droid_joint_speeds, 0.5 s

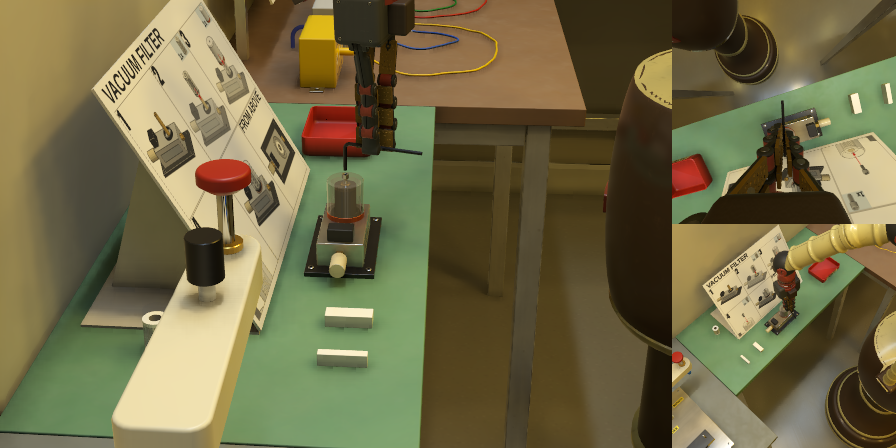R joints -39 5 41 90 -1 47 -139, 439 325 141, -2 -3 -100, 3 100 -3, 3. Torso joints 255. Camera 76 1458 616, 31 -84 -44, -94 -33 -1

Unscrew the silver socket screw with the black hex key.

[-0.02, 0.07, -0.03, -0.07, 0.05, 0.03, 0.97, 1.00, 0.000]
